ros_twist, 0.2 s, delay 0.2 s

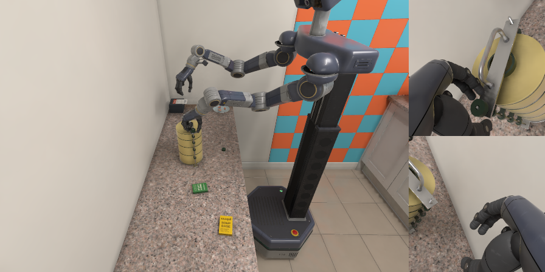R 639 -169 344, 0 0 -100, 77 64 0, 42, tips 15 19 125, 24 75 125, 6 75 125, -10 40 66, -21 39 60. L 579 101 257, 0 -1 -100, -92 39 0, 37, tips 15 -21 124, 24 -73 126, 6 -73 125, -10 -41 66, -21 -40 59. Base. Camera 474 1012 872, 4 -81 -58, -100 -3 -3

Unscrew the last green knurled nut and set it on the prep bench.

right_twist: {linear: {x: 0.000, y: 0.000, z: 0.000}, angular: {x: 0.00, y: 0.00, z: 0.00}}
right_gripper: {position: 0.042}
right_thumb: {thumb_x: 0.000, thumb_y: 0.000, thumb_z: 0.000}
right_index: {index_x: 0.000, index_y: 0.000, index_z: 0.000}
right_middle: {middle_x: 0.000, middle_y: 0.000, middle_z: 0.000}
right_ring: {ring_x: 0.000, ring_y: 0.000, ring_z: 0.000}
right_little: {little_x: 0.000, little_y: 0.000, little_z: 0.000}
left_twist: {linear: {x: 0.000, y: 0.000, z: 0.000}, angular: {x: 0.00, y: 0.00, z: 0.00}}
left_gripper: {position: 0.023}
left_thumb: {thumb_x: 0.001, thumb_y: -0.011, thumb_z: 0.005}
left_index: {index_x: 0.000, index_y: 0.021, index_z: 0.000}
left_middle: {middle_x: 0.005, middle_y: 0.022, middle_z: 0.000}
left_ring: {ring_x: 0.000, ring_y: 0.000, ring_z: 0.000}
left_little: {little_x: 0.000, little_y: 0.000, little_z: 0.000}
cmd_vel: {linear: {x: 0.000, y: 0.000}, angular: {z: 0.00}}
